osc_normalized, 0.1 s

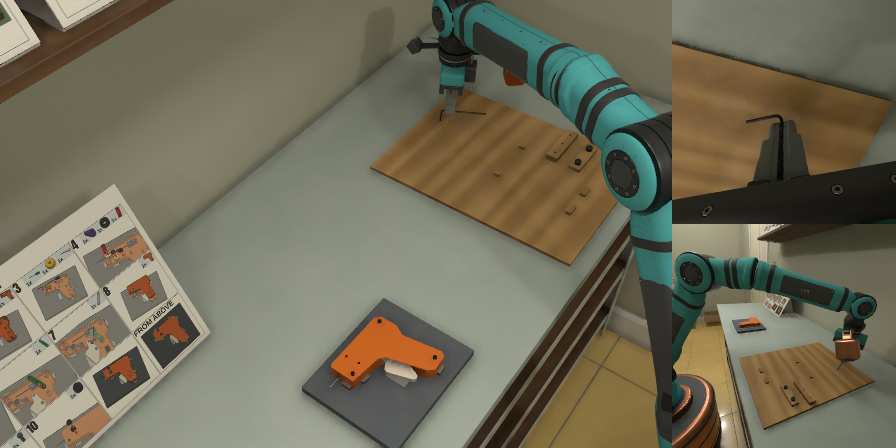R 927 -136 44, 0 0 -100, 74 -67 0, 2. Camera -65 717 1060, 60 -34 -73, -53 -85 -4

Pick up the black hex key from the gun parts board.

[-0.019, -0.003, 0.020, 0.007, 0.003, 0.021, 1.00]
